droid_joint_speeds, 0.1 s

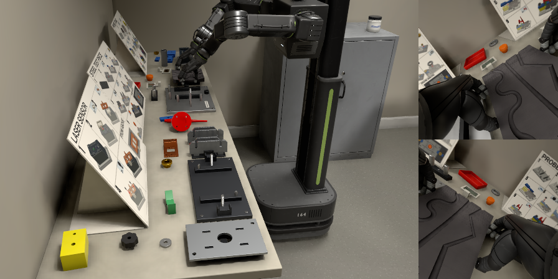R joints 94 53 -116 111 45 -49 86, 544 -192 32, 1 15 -99, 100 -6 0, 53, tips 13 7 104, 18 72 106, 4 72 105, -10 73 102, -23 74 92. L joints 98 12 -120 97 51 -59 111, 543 -29 32, 1 -14 -99, -100 -7 0, 49, tips 10 -10 104, 15 -71 105, 4 -70 105, -10 -73 102, -23 -74 92. Torso joints 676. Base. Camera 672 1728 644, -11 -88 -47, -99 13 0

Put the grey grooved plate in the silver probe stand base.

[0.06, 0.02, 0.02, 0.04, 0.08, -0.04, -0.05, 0.34, 0.000, 0.000, 0.000, 0.000, 0.000, 0.000, 0.000, 0.000, 0.000, 0.000, 0.000, 0.000, 0.000, 0.000, 0.000, 0.03, 0.02, 0.03, 0.03, 0.04, -0.02, -0.03, 0.43, 0.004, 0.011, -0.001, 0.000, 0.000, 0.000, 0.000, -0.014, 0.000, 0.000, 0.000, 0.000, 0.000, 0.000, 0.000, 0.000, 0.000, 0.000, 0.00]
